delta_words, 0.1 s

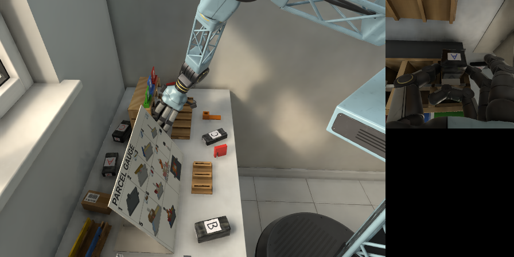R -151 723 880, -57 82 -4, -2 -6 -100, 49, tips 0 -31 172, 30 87 178, 0 41 180, -30 -26 118. Base. Camera 840, 0 67 74, 100 0 0

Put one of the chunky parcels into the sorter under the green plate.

R left 3 down 1 near 1 ccw 1 close 15t500501500i500499500m500499499r500500500 B500500500
